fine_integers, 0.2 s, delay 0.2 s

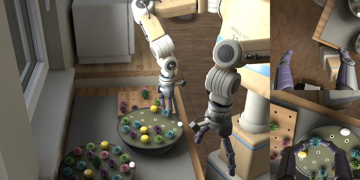R 280 -237 109, 1 0 -100, 17 99 0, 26, tips 0 -20 146, 0 22 146. L 419 233 299, 0 0 -100, 0 -100 0, 126, tips 0 75 146, 0 -74 147. Base. Camera 956 805 982, -39 -76 -53, -88 47 -2
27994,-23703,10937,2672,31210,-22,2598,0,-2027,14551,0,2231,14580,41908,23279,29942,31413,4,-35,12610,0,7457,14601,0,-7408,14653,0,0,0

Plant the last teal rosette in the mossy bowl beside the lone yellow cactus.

27920,-23707,11098,2671,31207,-20,3376,0,-2546,14586,0,2694,14628,41907,23291,29934,31412,4,-29,12610,0,7458,14600,0,-7410,14652,6,17,1
